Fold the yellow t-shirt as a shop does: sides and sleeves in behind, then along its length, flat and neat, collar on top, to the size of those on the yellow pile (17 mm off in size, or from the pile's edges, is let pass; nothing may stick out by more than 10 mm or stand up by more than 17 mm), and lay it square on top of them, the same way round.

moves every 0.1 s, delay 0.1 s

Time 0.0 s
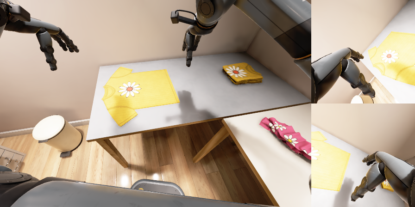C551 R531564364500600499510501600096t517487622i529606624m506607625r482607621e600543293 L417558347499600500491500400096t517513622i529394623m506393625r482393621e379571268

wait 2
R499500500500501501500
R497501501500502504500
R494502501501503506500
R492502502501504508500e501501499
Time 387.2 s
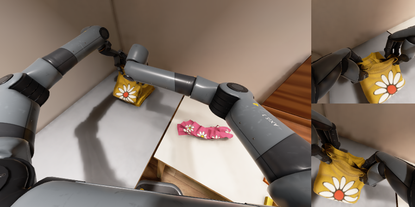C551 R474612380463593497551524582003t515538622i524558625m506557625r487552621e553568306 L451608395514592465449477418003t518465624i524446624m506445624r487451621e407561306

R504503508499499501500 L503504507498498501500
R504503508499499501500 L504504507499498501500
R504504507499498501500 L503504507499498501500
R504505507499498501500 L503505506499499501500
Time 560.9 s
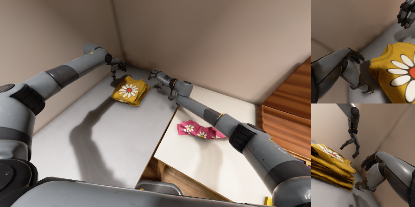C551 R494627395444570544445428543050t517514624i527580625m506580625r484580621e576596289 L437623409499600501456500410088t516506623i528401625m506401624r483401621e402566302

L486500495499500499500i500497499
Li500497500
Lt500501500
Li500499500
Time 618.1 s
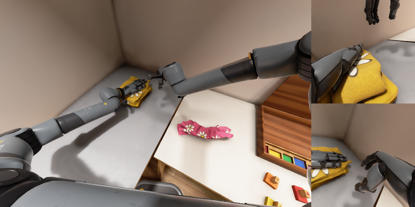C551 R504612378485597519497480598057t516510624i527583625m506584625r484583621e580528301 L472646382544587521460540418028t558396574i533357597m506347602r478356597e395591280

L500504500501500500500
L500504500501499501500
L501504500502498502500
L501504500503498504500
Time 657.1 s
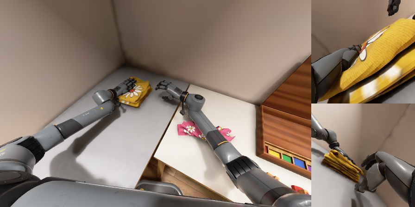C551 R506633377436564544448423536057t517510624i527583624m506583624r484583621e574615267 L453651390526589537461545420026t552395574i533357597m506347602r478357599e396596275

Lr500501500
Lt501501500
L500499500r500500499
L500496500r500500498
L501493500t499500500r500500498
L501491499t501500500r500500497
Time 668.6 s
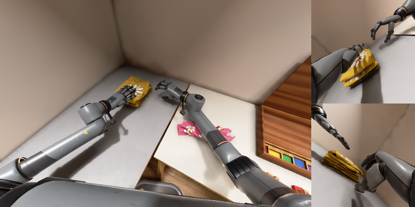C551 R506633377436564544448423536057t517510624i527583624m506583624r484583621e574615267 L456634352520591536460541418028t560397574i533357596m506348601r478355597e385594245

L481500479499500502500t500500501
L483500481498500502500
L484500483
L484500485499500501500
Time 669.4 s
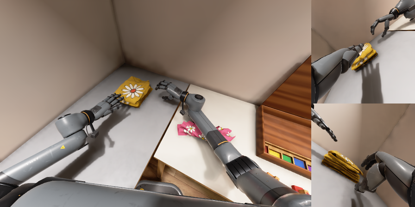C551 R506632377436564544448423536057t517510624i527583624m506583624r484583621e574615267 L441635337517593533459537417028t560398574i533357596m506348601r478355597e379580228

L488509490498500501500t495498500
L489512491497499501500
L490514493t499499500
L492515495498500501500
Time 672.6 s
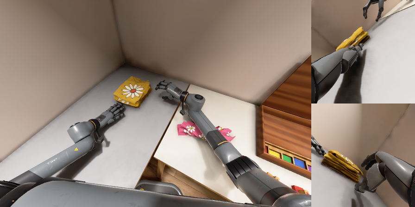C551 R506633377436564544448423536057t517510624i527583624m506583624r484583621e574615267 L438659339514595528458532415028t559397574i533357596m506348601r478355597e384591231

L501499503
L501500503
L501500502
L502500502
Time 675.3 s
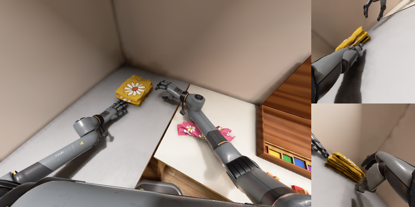C551 R506632377436564544448423536057t517510624i527583624m506583624r484583621e574615267 L441659346514595528458532415028t559397574i533357596m506347601r478355597e385594237

L501500501
L501499501
hold
hold
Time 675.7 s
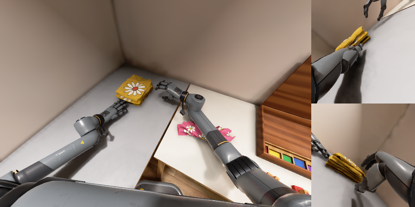C551 R506632377436564544448423536057t517510624i527583624m506583624r484583621e574615267 L442659346514595528458532415028t559397574i533357596m506347601r478355597e385594238

hold
L500500500
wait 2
L500500499
L499500498
L498500496
L497499494
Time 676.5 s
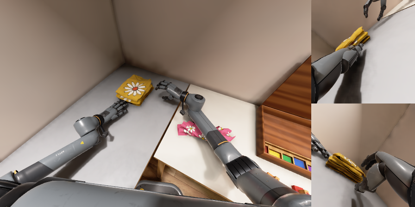C551 R506633377436564544448423536057t517510624i527583624m506583624r484583621e574615267 L441659346514595528458532415028t559397574i533357596m506347601r478355597e385594237

L496500492
L496500492
L496501491m500500501
L496500491
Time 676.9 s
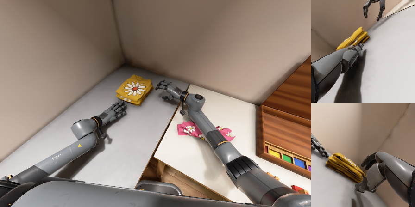C551 R506633377436564544448423536057t517510624i527583624m506583624r484583621e574615267 L440659342514595528458532415028t559397574i533357596m506347601r478355597e384593234

L496499491
L496498492m500500499
L495498491m500499499
L495496490m500500499
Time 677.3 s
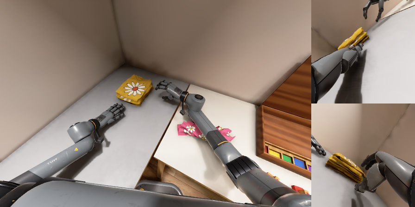C551 R506632377436564544448423536057t517510624i527583624m506583624r484583621e574615267 L438658339514595528458532415028t559397574i533357596m506347601r478355597e384591231

L495494489m500501501
L495494489m500501501
L495494489501500500500
L495494490
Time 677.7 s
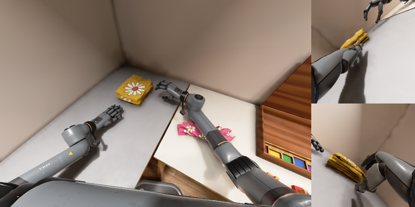C551 R506632377436564544448423536057t517510624i527583624m506583624r484583621e574615267 L436656334514595529458532415028t559397574i533357596m506347601r478355597e383588226

L496496494
L499498498
hold
hold
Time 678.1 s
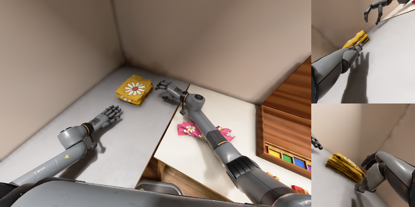C551 R506632377436564544448423536057t517510624i527583624m506583624r484583621e574615267 L434654332514595529458533415028t559397574i533357596m506347601r478355597e382586223

R498499508i500499500
R495499515t500501500r500499500
R494499519500501500500m500499500
R495500518t500502500i500499500m500498500r500498500
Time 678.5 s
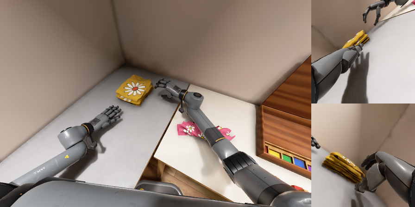C551 R505632381436564544448423536056t517510624i527583624m506583624r484583621e572614270 L434655332514595529458532415028t559397574i533357596m506347601r478355597e382586223

R494499517t500504500i500498500m500499500
R495499516501501501500t500502500m500498500
R494499515t500503500i500498500m500499500r500499500
R494499515t499500500m500498500r500499500
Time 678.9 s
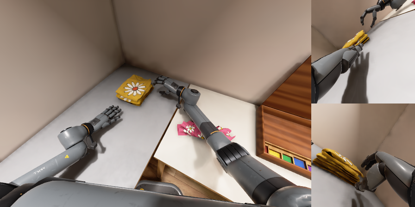C551 R503632388436562545449422536052t517513624i527581624m506582624r484582621e567610277 L434655332514595529458532415028t559397574i533357596m506347601r478355597e382586223

R494499514r500499500
R494499513m500500501r500499500
R494499512m500499500r500499500
R494500512r500498500
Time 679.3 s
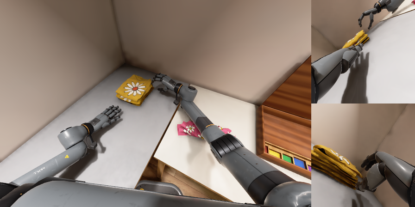C551 R500632394436562545449422536050t516513624i527580624m506581625r484581621e561606283 L434655332514595529458532415028t559397574i533357596m506347601r478355597e382586223

R494500511t501504499i500498500m500498499
R494499509t500502500
R493499508t500503500m500499500
R493500507t500500501r500499500
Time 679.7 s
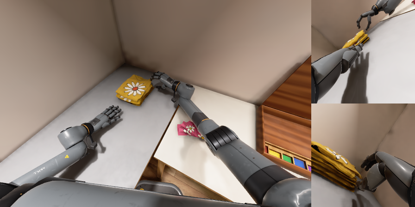C551 R497632399436562545449422536047t517516623i526579624m506579624r485579621e556601288 L434655332514595529458532415028t559397574i533357596m506347601r478355597e382586223

R492500507t500503500i500498500
R492500507t500499500i500500501r500499500
R492499506t500499500i500499500m500499500
R492499506t500499500m500498500r500499500
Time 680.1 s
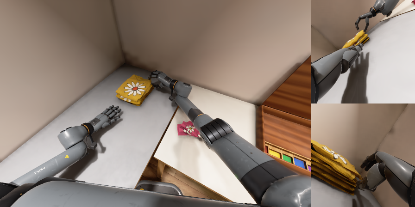C551 R493632402436562545449422536045t517517624i526578625m506579624r485578621e551596292 L434655332514595529458532415028t559397574i533357596m506347601r478355597e382586223

R493500505
R495500503
R498500501
hold
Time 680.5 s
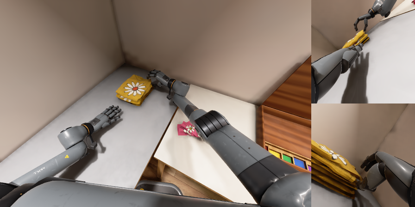C551 R491632403436562545449422536044t517516624i526577624m506577624r485578621e546589296 L435655332514595529458532415028t559397574i533357596m506347601r478355597e382586223

hold
R499500501t500502500i500499500m500499500r500498500
R498499501501500501500t500504500i500498500r500497500
R497498500t500502500m500498500
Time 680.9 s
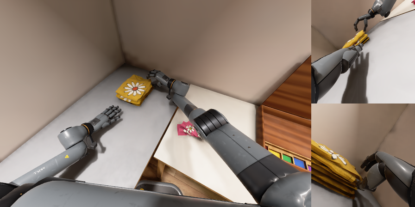C551 R490631404436562545449422536043t517517624i526577624m506576624r485577621e544588297 L434655332514595529458532415028t559397574i533357596m506347601r478355597e382586223

R498499500t500502500m500499500r500496500e493495502
R499498501501500501500t501505499i500498500m500498500e493496500
R499498501i500498500r500496500e497499499
Ri500497500e501502498
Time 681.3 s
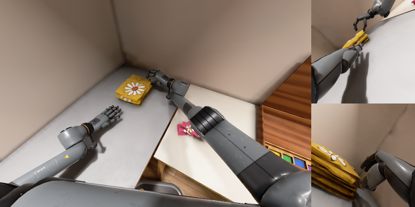C551 R490631404435561546450420535037t517521623i526574624m506574624r485572621e541586298 L434654332514595529458532415028t559397574i533357596m506347601r478355597e382585223

R500501500t500502500m500499500r500497500
Rt500502500i500498500m500498500r500497500
R501502499t499502501i500497500m500496500r500495500
R500503499i500496500m500491500r500495500e504506496
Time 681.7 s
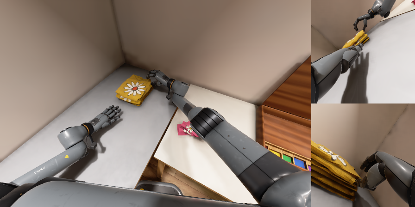C551 R490631404435561546451420535032t517524623i526572624m506573624r485569621e542587297 L434654332514595529458532415028t559397574i533357596m506347601r478355597e382585223

R500504499t500505500i499494500m500493500r500494500e505508496
R500504499t500504500i499491500r500495500e505505497
R500503500t500506500i499494500m500495500r501494500e503503498
R501502500t500503500i500496500e503502499
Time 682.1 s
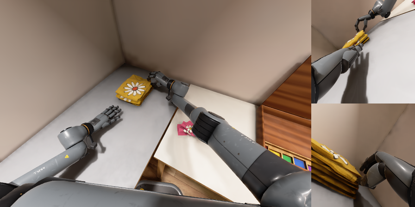C551 R490632403435561546450420535019t517529623i525564625m506565624r486562621e544589296 L434655332514595529458532415028t559397574i533357596m506347601r478355597e382586223

R501502500t500503500i500496500m500495500e502502499
Rt500503500i500496500m500496500e501501500
Rt500503500
Rt500501500i500499500m500499500r500497500
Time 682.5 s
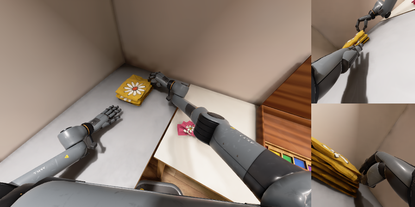C551 R490633403435560546451420535010t517533623i525559625m506559624r486559621e545590296 L434654332514595529458532415028t559397574i533357596m506347601r478355597e382585223

Rt500504499i500497499m500499499r500495500
hold
Rm500499500
hold
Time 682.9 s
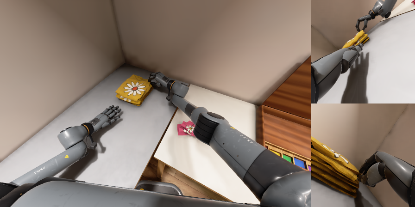C551 R490633403435560546451420535004t517537622i524556624m506558624r487554621e545590296 L434654332514595529458532415028t559397574i533357596m506347601r478355597e382585223

Rr500499500
Rt500501500m500499500
hold
Ri500499500
Rt500501500m500499500r500499500
hold
Rt500501500i500499500
Rt500501500r500499500
R501500499m500499500e507503499
R502500498t500501500i500499500e514506498
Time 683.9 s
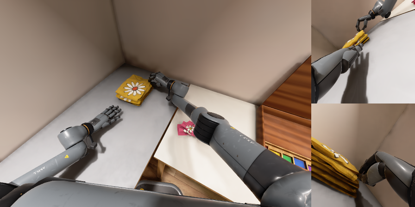C551 R490633403435561546450420535000t517539622i524555624m506556624r487552621e545590296 L434654332514595529458532415028t559397574i533357596m506347601r478355597e382585223

R504500499e516506497
R503499499t500502500i500498500r500499500e514505498
R503500498m500499500e510504498
R503500498
